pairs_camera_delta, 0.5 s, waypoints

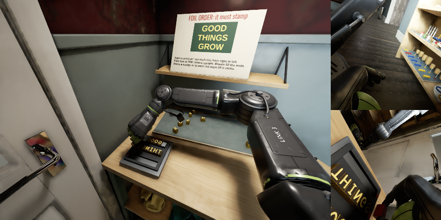R -122 126 528, -48 64 60, -38 47 -80, 7, tips 15 32 124, 15 64 125, 6 45 63, -10 43 56, -22 42 51. L -306 941 173, -18 90 -41, -96 -8 26, 96, tips 15 12 123, 21 -106 124, 4 -106 125, -13 -107 122, -28 -104 102. Base. Head -26 31. Camera 1298, 0 -86 -51

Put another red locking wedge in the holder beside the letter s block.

R: position x=+3 y=+16 z=+12 rotation rx=+0.0 ry=+0.0 rz=+0.0 grip=-7 thumb thumb_x=+3 thumb_y=+26 thumb_z=-11 index index_x=+5 index_y=-28 index_z=-12 middle middle_x=+0 middle_y=+0 middle_z=+0 ring ring_x=+0 ring_y=+0 ring_z=+0 little little_x=+1 little_y=-1 little_z=+0 | L: position x=+0 y=+0 z=+0 rotation rx=+0.2 ry=-0.1 rz=+0.3 | base forward=+0 left=+0 turn_left=+0.0
